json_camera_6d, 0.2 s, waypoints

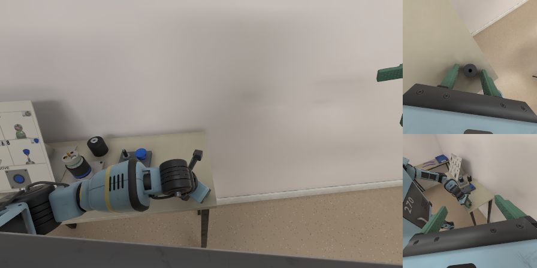R 308 -63 293, -86 7 50, 31 -71 63, 110. L -7 186 631, 27 40 88, 77 46 -44, 50. Base. Head 4 46. Camera 601, 0 -70 -72
{"right": {"position": [0.308, -0.063, 0.293], "rotation": [-0.400, -0.703, -0.588, 0.311, -0.708, 0.634], "gripper": 0.110}, "left": {"position": [-0.007, 0.186, 0.631], "rotation": [0.580, -0.795, 0.181, 0.769, 0.461, -0.442], "gripper": 0.050}, "base": [0.000, 0.000, 0.000], "head": [0.070, 0.802]}

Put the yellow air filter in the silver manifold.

{"right": {"position": [0.308, -0.063, 0.293], "rotation": [-0.400, -0.703, -0.588, 0.311, -0.708, 0.634], "gripper": 0.110}, "left": {"position": [-0.007, 0.186, 0.631], "rotation": [0.580, -0.795, 0.181, 0.770, 0.461, -0.442], "gripper": 0.010}, "base": [0.000, 0.000, 0.000], "head": [0.070, 0.802]}
